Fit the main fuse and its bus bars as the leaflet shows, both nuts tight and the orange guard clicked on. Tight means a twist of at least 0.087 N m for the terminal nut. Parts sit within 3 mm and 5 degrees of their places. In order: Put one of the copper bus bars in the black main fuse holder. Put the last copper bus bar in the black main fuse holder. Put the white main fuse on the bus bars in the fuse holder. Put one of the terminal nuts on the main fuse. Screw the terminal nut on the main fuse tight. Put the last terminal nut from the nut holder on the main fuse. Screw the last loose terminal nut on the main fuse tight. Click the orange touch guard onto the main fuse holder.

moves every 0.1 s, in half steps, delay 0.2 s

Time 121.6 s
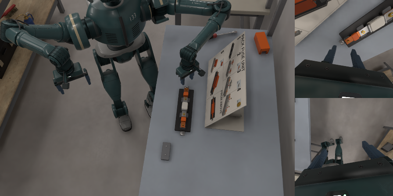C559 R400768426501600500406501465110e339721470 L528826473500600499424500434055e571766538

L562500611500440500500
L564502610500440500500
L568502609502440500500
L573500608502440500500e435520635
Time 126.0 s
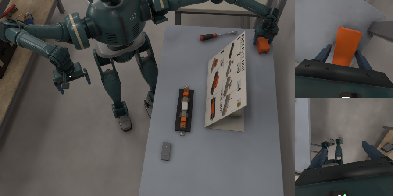C559 R400768426500600500406500465110e339720469 L637843537500600500600500505076e570771565

L502500500500500500460
L500500500500500500460
L498500500500500500490
L500500500500500500490
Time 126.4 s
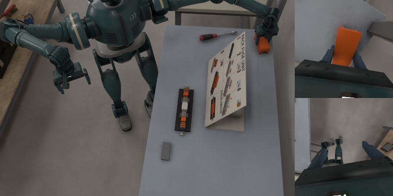C559 R400768426500600500406500465110e339720469 L638843537500600500600500505051e570771565

L500500500500500500490
hold
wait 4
L500474500
L496446501
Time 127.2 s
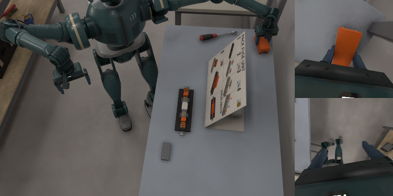C559 R400768426500600500406500465110e339720469 L637843537500600500600500505050e570771565

L476426507500502500500
L453422509500504500500
L424448515500504500500e465506586
L401482517500504502500e455516594
